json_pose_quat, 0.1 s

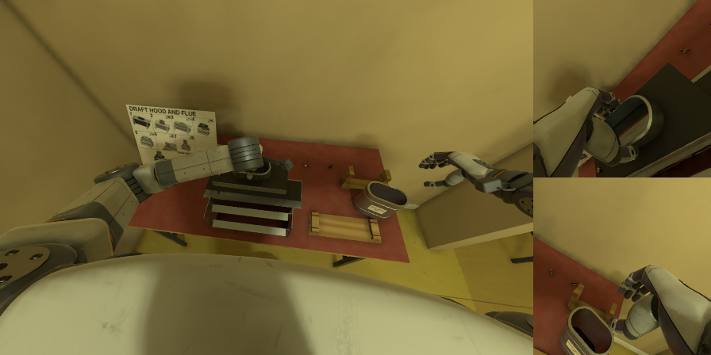R 470 -431 332, 24 19 -95, 97 4 26, 41, tips 15 19 124, 21 75 125, 4 75 125, -12 76 121, -28 77 109. L 470 105 271, -1 18 -98, -100 2 1, 62, tips 15 -9 124, 21 -86 125, 5 -86 126, -12 -86 122, -27 -81 109. Base. Camera 120 9 776, 53 7 -85, 13 -99 0
{"right": {"position": [0.470, -0.431, 0.332], "rotation": [0.023, 0.675, 0.721, 0.156], "gripper": 0.041, "thumb": [0.015, 0.019, 0.124], "index": [0.021, 0.075, 0.125], "middle": [0.004, 0.075, 0.125], "ring": [-0.012, 0.076, 0.121], "little": [-0.028, 0.077, 0.109]}, "left": {"position": [0.470, 0.105, 0.271], "rotation": [0.059, -0.696, 0.713, 0.068], "gripper": 0.062, "thumb": [0.015, -0.009, 0.124], "index": [0.021, -0.086, 0.125], "middle": [0.005, -0.086, 0.126], "ring": [-0.012, -0.086, 0.122], "little": [-0.027, -0.081, 0.109]}, "base": [0.000, 0.000, 0.000]}

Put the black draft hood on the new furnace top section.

{"right": {"position": [0.469, -0.431, 0.332], "index": [0.021, 0.076, 0.126], "little": [-0.028, 0.078, 0.109]}, "left": {"position": [0.469, 0.104, 0.273], "rotation": [0.068, -0.700, 0.707, 0.070], "gripper": 0.047, "thumb": [0.016, -0.052, 0.114], "index": [0.020, -0.062, 0.122], "middle": [0.004, -0.073, 0.123], "ring": [-0.012, -0.080, 0.122], "little": [-0.028, -0.080, 0.109]}}
